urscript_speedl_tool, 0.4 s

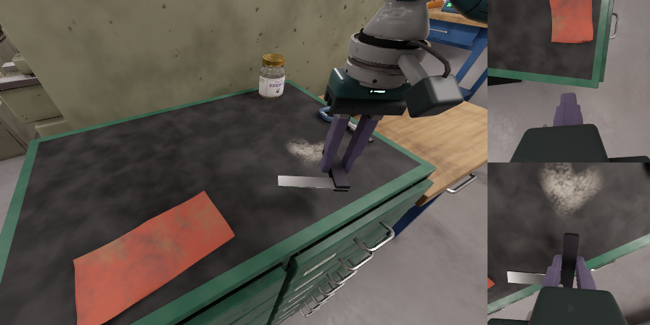R 142 226 231, 0 100 1, 100 0 -6, 19. L -300 170 7, 19 97 16, 64 0 -77, 0. Head -28 44. Camera 1191, 0 69 72, 100 0 0

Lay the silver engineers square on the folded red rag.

speedl(in_tool([-0.055, -0.183, -0.003, 0.00, 0.00, -0.63]), a=5) # right
rq_move(254) # right
speedl(in_tool([0.000, 0.000, 0.000, 0.00, 0.00, 0.00]), a=5) # left
rq_move(254) # left
set_head([0.00, 0.00])
